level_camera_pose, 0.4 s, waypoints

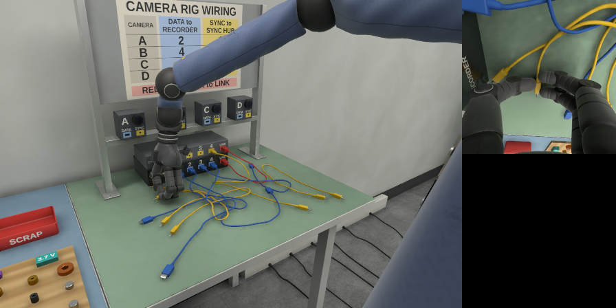R -204 490 838, -10 99 -13, 66 -3 -75, 3, tips 0 -17 158, 15 7 160, -15 12 159. Base. Camera 1296, 1 38 93, 100 -2 0
R449623460490599487566497425003t500500500i500500500m500500500 B500500500

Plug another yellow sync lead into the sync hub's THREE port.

R449620459490599487566497425000t500517490i500488493m500487493
